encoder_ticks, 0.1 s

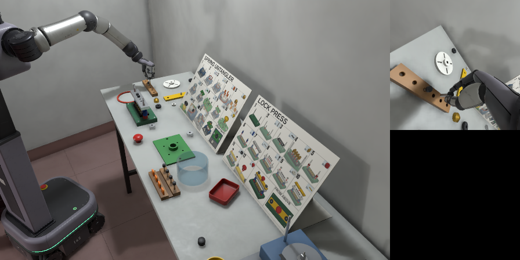R joints 104 9 8 60 108 42 -92, 624 -279 80, -15 -15 -98, 70 -71 0, 3, tips 12 28 105, 13 51 106, 5 37 57, -8 35 50. Torso joints 812. Base. Camera -590 -1481 887, 66 49 -57, 59 -81 -2
3228,2149,2139,2728,3279,2524,1003,3,12,28,105,13,51,106,5,37,57,-8,35,50,812,0,0,2048

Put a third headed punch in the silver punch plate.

3247,2152,2129,2760,3270,2514,1019,0,13,35,103,14,45,104,5,37,57,-8,35,50,812,0,0,2048
